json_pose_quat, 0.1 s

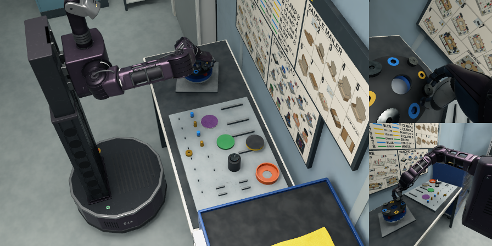R 538 29 117, 0 0 -100, 99 11 0, 34, tips 13 15 104, 20 63 105, 5 62 105, -8 34 55, -18 33 50. Base. Camera 129 -1400 1577, 12 61 -78, 96 -28 -7
{"arm": {"position": [0.538, 0.029, 0.117], "rotation": [0.000, -0.668, -0.744, 0.001], "gripper": 0.034, "thumb": [0.013, 0.015, 0.104], "index": [0.020, 0.063, 0.105], "middle": [0.005, 0.062, 0.105], "ring": [-0.008, 0.034, 0.055], "little": [-0.018, 0.033, 0.050]}, "base": [0.000, 0.000, 0.000]}

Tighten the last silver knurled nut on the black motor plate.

{"arm": {"position": [0.539, 0.029, 0.116], "rotation": [0.002, -0.511, -0.859, -0.001], "thumb": [0.012, 0.015, 0.104], "little": [-0.018, 0.032, 0.050]}}
